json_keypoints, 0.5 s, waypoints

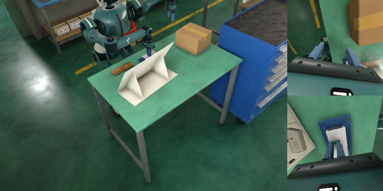R 353 93 858, -1 0 -100, -100 -1 1, 10. L 252 411 1004, 0 0 -100, 94 -35 0, 70. Base. Camera 1579 -762 1943, -59 37 -72, 60 79 -9
{"right": {"points": [353.3, 93.3, 978.0, 367.9, 93.2, 857.9, 337.4, 92.9, 858.0]}, "left": {"points": [252.0, 410.3, 1123.6, 294.2, 394.9, 1003.6, 209.7, 426.1, 1003.7]}, "base": [0.0, 0.0, 0.000]}

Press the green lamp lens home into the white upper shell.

{"right": {"points": [353.1, 93.9, 972.3, 366.1, 93.7, 852.3, 338.8, 93.4, 852.4]}, "left": {"points": [251.8, 410.4, 1123.9, 294.0, 395.0, 1003.9, 209.5, 426.2, 1003.9]}, "base": [-0.2, 0.0, 0.000]}
